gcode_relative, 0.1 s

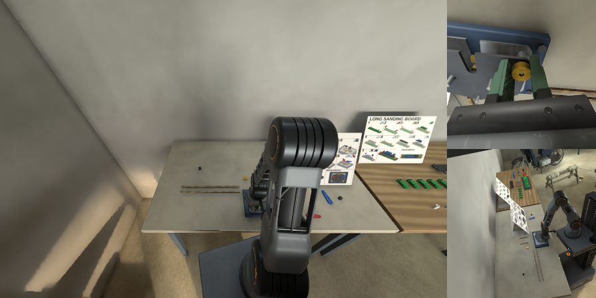R 316 -85 928, 0 0 -100, -5 100 0, 25. Base. Camera 20 145 1615, 71 -19 -68, -26 -97 0

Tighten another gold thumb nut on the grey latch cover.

G91 G1 X-0.2 Y0.4 Z-0.1 A0.0 B0.0 C-0.3 S39.7
